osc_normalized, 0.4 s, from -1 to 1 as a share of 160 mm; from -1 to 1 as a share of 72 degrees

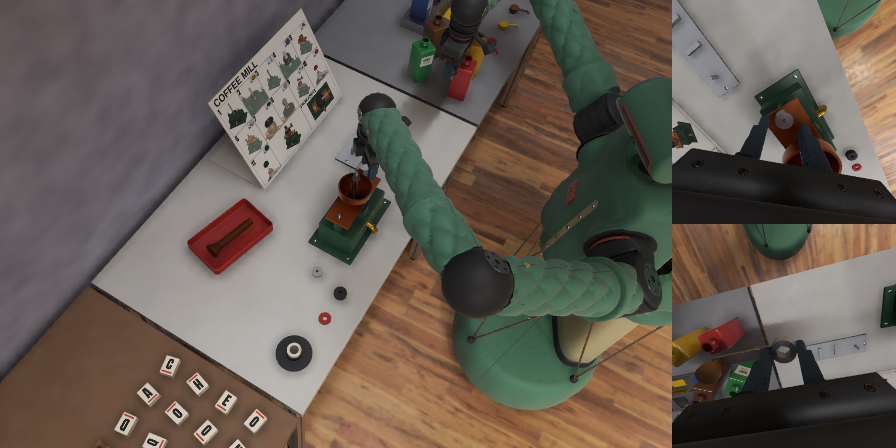R 509 -303 242, 0 0 -100, 38 93 0, 33. L 687 2 169, 0 0 -100, -39 92 0, 41. Camera 691 897 1384, 4 -51 -86, -99 -15 4

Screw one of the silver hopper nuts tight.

[0.000, 0.000, 0.000, 0.000, 0.000, 0.000, 0.99, 0.000, -0.003, 0.155, -0.002, 0.000, -0.029, 0.17]
